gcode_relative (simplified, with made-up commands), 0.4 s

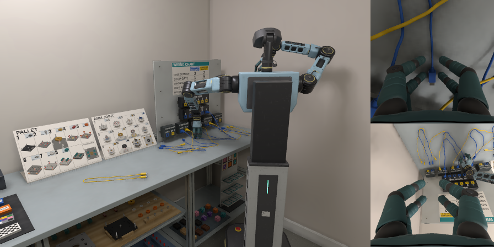R 404 -17 530, 45 37 -81, -64 77 0, 25, tips 19 -20 131, 19 20 131, -19 20 131, -19 -20 131. L 437 437 20, -1 -4 -100, -99 17 0, 24, tips 19 20 131, 19 -20 131, -19 -20 131, -19 20 131. Base. Camera -1465 305 626, 96 12 -25, 12 -99 -2

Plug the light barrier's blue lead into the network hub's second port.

T1 G91 G1 X0.0 Y0.0 Z0.0 A0.0 B0.0 C0.0 S25.0
T2 G91 G1 X-0.2 Y0.4 Z-1.3 A0.0 B0.0 C0.0 S20.8
T2 M100 (thumb) 0.0 -1.8 -0.2
T2 M100 (index) 0.0 3.3 -0.1
T2 M100 (middle) 0.0 2.4 -0.1
T2 M100 (ring) 0.0 -2.4 -0.1
